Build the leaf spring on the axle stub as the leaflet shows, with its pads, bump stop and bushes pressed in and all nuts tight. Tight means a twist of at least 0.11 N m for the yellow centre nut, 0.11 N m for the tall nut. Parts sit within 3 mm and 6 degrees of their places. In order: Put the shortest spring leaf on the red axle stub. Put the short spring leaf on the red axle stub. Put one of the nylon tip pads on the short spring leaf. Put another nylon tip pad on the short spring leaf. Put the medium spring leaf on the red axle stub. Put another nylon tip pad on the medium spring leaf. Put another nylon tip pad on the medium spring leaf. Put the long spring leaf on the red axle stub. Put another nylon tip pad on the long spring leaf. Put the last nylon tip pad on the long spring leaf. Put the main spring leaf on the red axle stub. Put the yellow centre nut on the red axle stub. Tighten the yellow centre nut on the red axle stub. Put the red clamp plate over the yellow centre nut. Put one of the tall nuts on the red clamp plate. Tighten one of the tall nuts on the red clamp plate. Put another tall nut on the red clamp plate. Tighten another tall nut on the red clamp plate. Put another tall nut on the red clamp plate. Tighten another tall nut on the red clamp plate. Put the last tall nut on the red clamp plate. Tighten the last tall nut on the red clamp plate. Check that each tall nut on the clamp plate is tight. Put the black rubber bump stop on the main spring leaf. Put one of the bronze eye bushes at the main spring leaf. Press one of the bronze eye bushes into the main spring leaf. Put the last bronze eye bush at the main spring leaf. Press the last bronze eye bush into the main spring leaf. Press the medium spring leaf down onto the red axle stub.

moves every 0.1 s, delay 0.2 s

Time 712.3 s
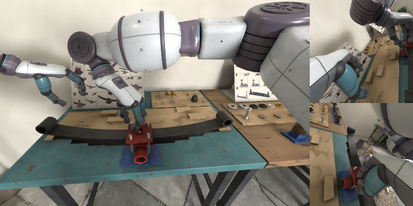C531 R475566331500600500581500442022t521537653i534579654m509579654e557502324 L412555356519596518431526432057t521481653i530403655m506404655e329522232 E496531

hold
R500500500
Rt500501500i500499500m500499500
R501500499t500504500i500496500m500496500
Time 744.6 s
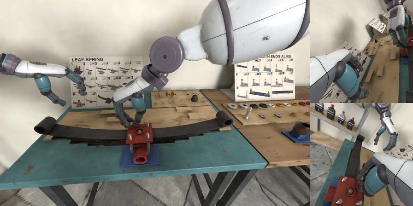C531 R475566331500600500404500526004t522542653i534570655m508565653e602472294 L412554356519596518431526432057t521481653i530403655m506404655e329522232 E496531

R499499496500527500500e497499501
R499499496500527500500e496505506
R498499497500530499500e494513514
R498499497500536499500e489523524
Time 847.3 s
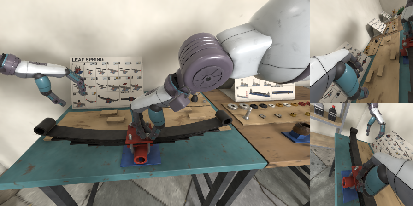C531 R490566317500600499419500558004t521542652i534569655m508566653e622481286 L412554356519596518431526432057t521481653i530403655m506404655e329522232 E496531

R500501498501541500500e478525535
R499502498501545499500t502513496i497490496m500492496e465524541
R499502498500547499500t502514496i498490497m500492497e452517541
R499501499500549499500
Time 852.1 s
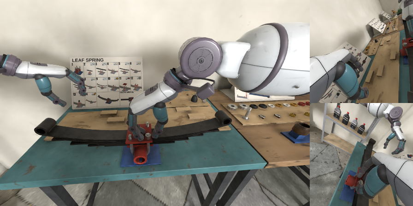C531 R490566317500600501400500500021t522537653i534579654m509579654e628518299 L412555356519597518431526432057t521481653i530403655m506404655e329522232 E496531

R498501500499451499500
R498501500499449499500e457516531
R499502500499447499500e451512531
R499502500499447499500
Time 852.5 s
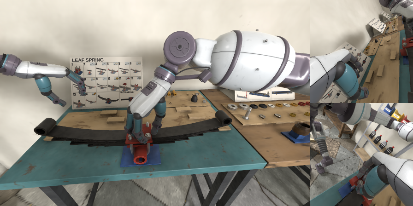C531 R490566317500600501422500438021t522537653i534579654m509579654e617526308 L412555356518597518431526432057t521481653i530403655m506404655e329522232 E496531

R499503499499449498500e448506526
R498501499499465498500
R499500499500484498500
hold
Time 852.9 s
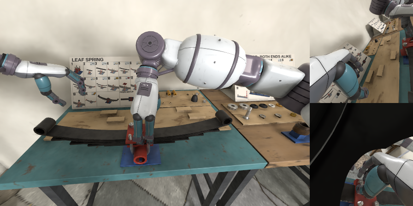C531 R490567317499600500487500401021t522537653i534579654m509579654e596531321 L412554356519597518431526432057t521481653i530403655m506404655e329522232 E496531

hold
hold
hold
hold
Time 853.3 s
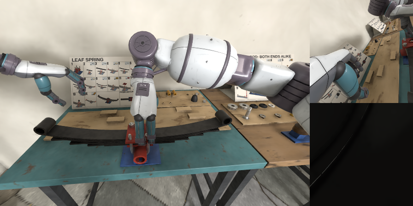C531 R490567317500600500490500400021t522537653i534579654m509579654e594531322 L412554356519597518431526432057t521481653i530403655m506404655e329522232 E496531

hold
hold
hold
hold
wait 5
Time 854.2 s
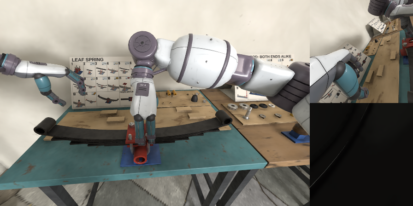C531 R490567317500600500490500400021t522537653i534579654m509579654e594531322 L412554356519597518431526432057t521481653i530403655m506404655e329522232 E496531

hold
hold
hold
hold
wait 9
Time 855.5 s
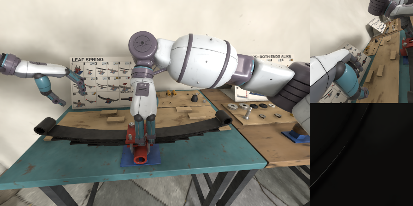C531 R490567317500600500490500400021t522537653i534579654m509579654e594531322 L412554356519597518431526432057t521481653i530403655m506404655e329522232 E496531

Ri500499500m500499500
Rt500503500i500496500m500496500
Rm500495500
Ri499495500m500495500
Rt499503500i499495500m500495500
Ri500495500m500495500
Rt500503500i500495500m500495500
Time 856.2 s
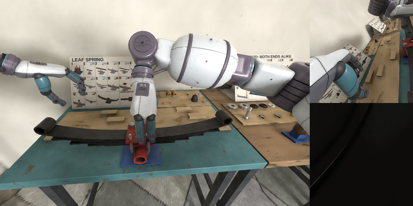C531 R490567317500600500490500400015t522539653i534575654m509574654e594531321 L412554356519597518431526432057t521481653i530403655m506404655e329522232 E496531

Rt500499500i500495500m500495500
R500501500i500495500m500495500
Rt500501500i500498500m501500500
Rt501512497i499496498m500496497
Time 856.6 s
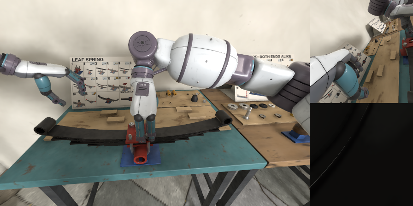C531 R490567317500600500490500400008t521540653i534569655m509568655e594531322 L412554356519597518431526432057t521481653i530403655m506404655e329522232 E496531

Rt500502500i500498500m500499500
R500501500500502500500t500505499i499497499m500498499
R500501500500514500500t501515496i498493498m500493497
R500502500500528500500t502522493i497490496m499490495e527498488
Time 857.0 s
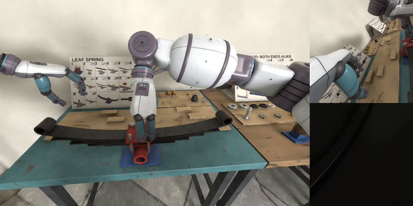C531 R490567317500600500490500400005t521541653i534566654m509567654e594531322 L412554356519597518431526432057t521481653i530403655m506404655e329522232 E496531

R501501499500535500500t503524492i497489496m499489495
R501501499500537501500t503524491i497488495m499488494e537495481
R501501500500538501500t506527489m499486493
R501501499500538500500t506527490i497489495e536492478
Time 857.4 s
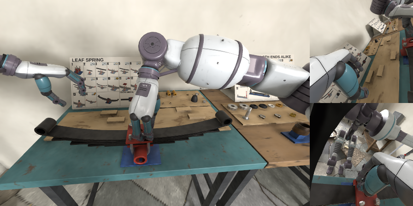C531 R490567317501600500459501409000t519545652i533563654m508565654e602530318 L412555356519596518431526432057t521481653i530403655m506404655e329522232 E496531

R501501499500538500500t506527490i497488495
R501501499500538500500m498485492e531485477
R501501499499538501500
R501502500500537500500
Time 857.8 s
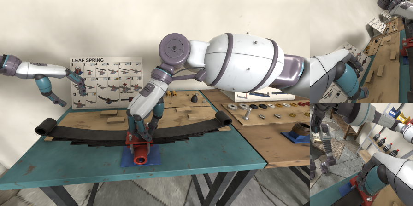C531 R490568318501600500417501444000t517546652i533562654m509566655e616528309 L412555357519596518431526432057t521481653i530403655m506404655e329522232 E496531

R500502500500537500500e519478480
R500503500500538500500t511524491i497488495m499481491
R500505502500538500500
R500507501499537500500e504479490
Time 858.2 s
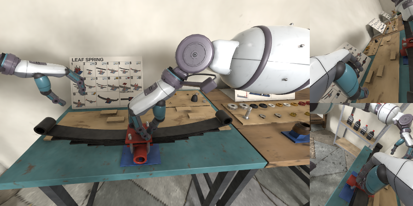C531 R490566317500600500400500494000t512555648i533560653m508568656e626519301 L412554356519596518431526432057t521481653i530403655m506404655e328522232 E496531

R501507500499537500500
R502507500500538500500
R502506500500538500500t515514495e486480505
R503505501500536499500
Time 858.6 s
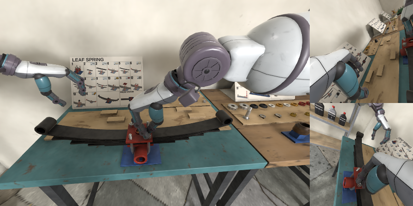C531 R490565317500600500411500546000t509558647i532556652m513569657e628509296 L412554356519596518431526432057t521481653i530403655m506404655e329522232 E496531

R503505501500524499500
R503505500500510499500t515511497i498495498m494478489
hold
hold
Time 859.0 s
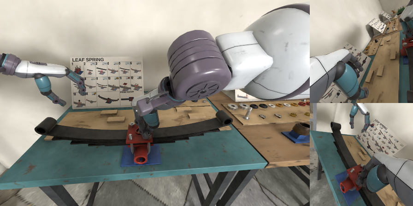C531 R490566318499600500442499581000t509564645i531552650m513569657e622502299 L412554356519596518431526432057t521481653i530403655m506404655e329522232 E496531

R504502501t512510497i499495498
R504499501t510502500i501501501m500484492e501505501
R504497501t510486506i503514504m501500497e502509502
R504495501t508474507i504527504m501507496e502509502
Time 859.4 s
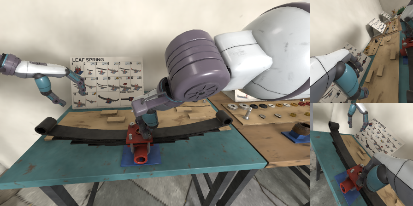C531 R489566317499600501443499582000t508565645i530551650m508570658e621501299 L412554356519596518431526432057t521481653i530403655m506404655e329522232 E496531

R503495501t508471508i504528504m500508496
R502497503500500500500t511468508i503527502m500507497
R501501502501493501500t509485504i500513500m500505500
R500500500503484502500t505497501i500503500
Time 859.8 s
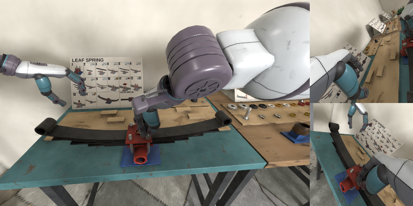C531 R490565317500600500443499582006t514546650i533570654m509576655e622505300 L412555356519596519431526432057t521481653i530403655m506404655e329522232 E496531

R502500499504474504500t502503500
R503501499503466505500i500498500
R504501500503464506500e525526483
R503502501502466506500
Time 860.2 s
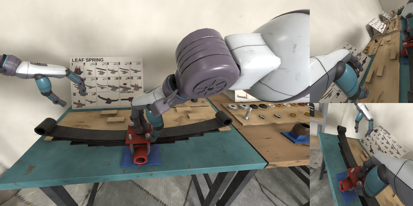C531 R490565317497600503427496568026t522534653i534581655m509580655e628510297 L412555356519596518431526432057t521481653i530403655m506404655e329522232 E496531

R502502502501471505500
R500502502500479504500
R500503500499487502500
hold
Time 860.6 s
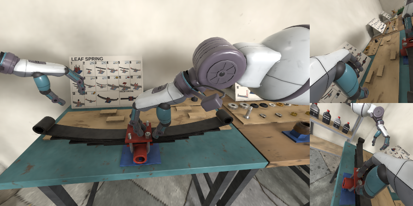C531 R491564317488599504404488526024t521535653i534580654m509580655e635519292 L412553356519596519431526432057t521481653i530403655m506404655e329521232 E496531

hold
hold
R499499501500486500500t500503500i500497500m500497500
R499499501500472499500t500503499i500499500m500498499
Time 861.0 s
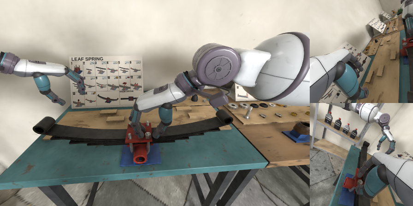C531 R491565317486599502402486515024t521535653i534580654m509580655e635522292 L412553356519597518431526432057t521481653i530403655m506404655e329521232 E496531

R499500502500464498500t501511498i499495499m500495498
R498500502500458498500t500501500i500499500m500499500e467518531
R497500502500452498500t500504499i500497499m500498499
R497500501500449498500t500503499m500498500e448512539
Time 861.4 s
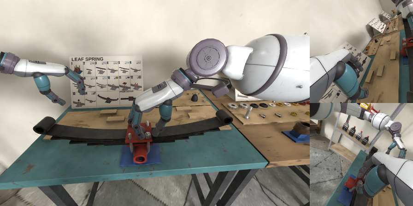C531 R491564317488599498402488483018t522540652i534578654m509578654e630528298 L412553356519597518431526432057t521481653i530403655m506404655e329521232 E496531

R497501501500448497500t500498501i500501501m500500501
R497500501501449497500t499496501i500502501e440503535
R497500500502449497500t499495502m500502501e440499531
R497500499502449498500t500498501e441497526
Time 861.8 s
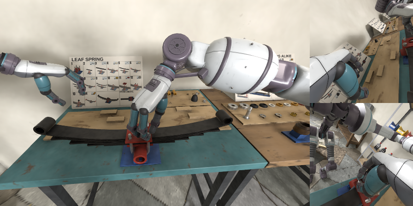C531 R490565318493599493437490423012t522542652i534576654m509576654e611534313 L412554356518597518431526432057t521481653i530403655m506404655e329521232 E496531

R498501499502453498500
R498502500501471498500
R499504500
R501504500501498498500
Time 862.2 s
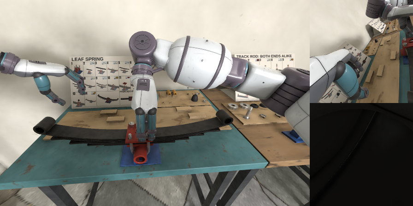C531 R490565317498600493503493400019t521538654i534577655m509577655e589535323 L412553356519597518431526432057t521481653i530403655m506404655e329521232 E496531

hold
hold
hold
hold
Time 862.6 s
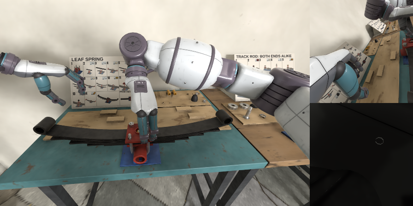C531 R490566318501600493513493401019t521538654i534577655m509577655e586535325 L412554356519597518431526432057t521481653i530403655m506404655e329522232 E496531

hold
hold
hold
hold
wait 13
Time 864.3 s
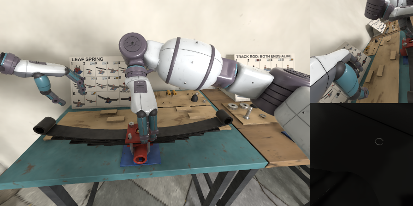C531 R490566318501600494513494401019t522538654i534577655m509577655e586535325 L412554356519596518431526432057t521481653i530403655m506404655e329522232 E496531

hold
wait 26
R500502500t500505500i500498500m500497500
R500503500t500507500i500495500m500495500
Rm500494500
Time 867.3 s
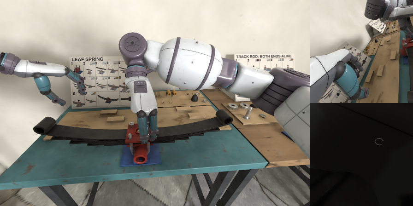C531 R490566318501600494513494401018t522538654i534577655m509577655e586535325 L412554356519597518431526432057t521481653i530403655m506404655e329522232 E496531

Rt500507499i500495500m500494500
Rt500507499i500494500m500494500
R501503499499502500500t500502500i500499500m500494500
R501503499499508501500t500502499i500498499m500499499e510500497
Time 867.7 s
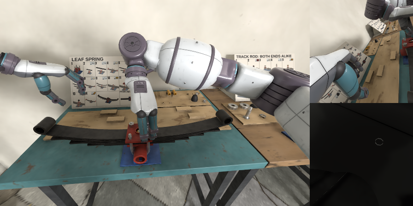C531 R490566318501600494513494401007t521544654i534573655m509570655e586535325 L412554356519597518431526432057t521481653i530403655m506404655e329522232 E496531

R501503499499515501500t502514496i498493498m500495497
R502503500500519500500t503526491i497487496m499490495
R502503500500520500500t504533486i497484494m499486493e522501492
R502503499499521501500t505531487
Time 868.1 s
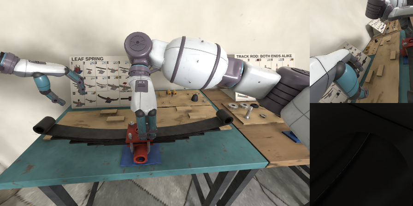C531 R490565317500600494498494400001t521546653i534569654m509567654e589534323 L412553356519596518431526432057t521481653i530403655m506404655e329521232 E496531

R502503499499521501500
R502502499500520500500e523499490
R501503497500520500500t507527488
R501502496500520500500i495488495m499495498
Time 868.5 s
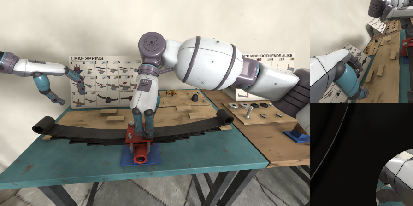C531 R490565318498600493469493405000t518551652i535565653m508560651e598534320 L412553356519596518431526432057t521481653i530403655m506404655e329521231 E496531

R501502496500520500500t508526489m499494497e524497487
R500501496500520500500
R499501496500519500500
R499501496500513500500t512524490
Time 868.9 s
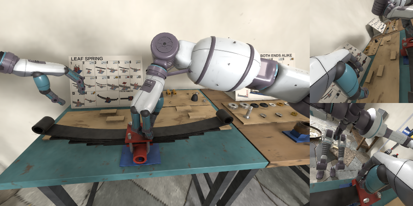C531 R490566318496600494444493418000t514553651i534565654m508558650e606534315 L412553356519596518431526432057t521481653i530403655m506404655e328522232 E496531

hold
hold
Rt514523491
hold
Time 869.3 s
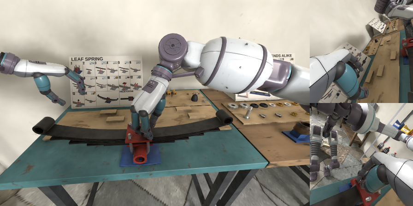C531 R491566318495600495433493426000t514554650i534565654m507559651e612533312 L412554356519597518431526432057t521481653i530403655m506404655e328521232 E496531

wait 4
Rt515523490i496488494
hold
hold
Rt516524490m500494496
Rt514520492i497489495m500495497
R498500496t506508498i498496499m500498499
Rt499500500i500501500m500500501
R498499497t500499500m500501500
R498498497i500502500m500502500
R498497497t501500499i500503500m500503500
R498495497t501498500i500505501m500504501
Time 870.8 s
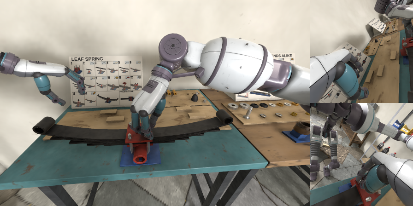C531 R491566318495600495433493427000t512552651i535564653m507558651e612533312 L412553356519597518431526432057t521481653i530403655m506404655e329521232 E496531

R498495496t502495500i501508501m500510502
R499496498t506488501i500513501m501516503
Rt509483501i498516500m501517502
R500499500t509484501i498509500m502513502
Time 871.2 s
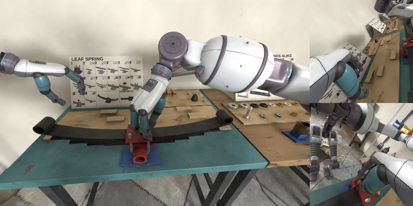C531 R490565318496600495432493427000t513548651i535570654m507563651e612533312 L412553356519597518431526432057t521481653i530403655m506404655e329521232 E496531

Rt504493501i499503500m501507501
Rt500500501i500498501
Rt498504501
hold
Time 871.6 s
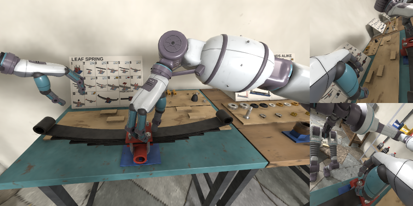C531 R490564317496600495432493427030t523531653i534583654m509581654e612533312 L412553356519597518431526432057t521481653i530403655m506404655e329521232 E496531

hold
hold
R501499501
hold
R500500500
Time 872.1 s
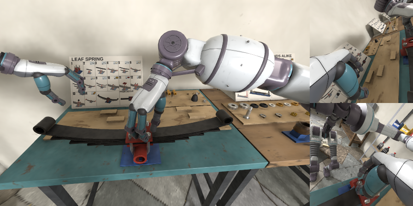C531 R490564317496600495432493427026t521535654i534581655m509581654e612533313 L412553356519597518431526432057t521481653i530403655m506404655e329521232 E496531

hold
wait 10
R500501500500482500500t500503500i500497500m500499501e483499510
R500501500501465500500t500502499i500498499m500501500
R498502500501460499500t501506498i500496499m500498499e458502522
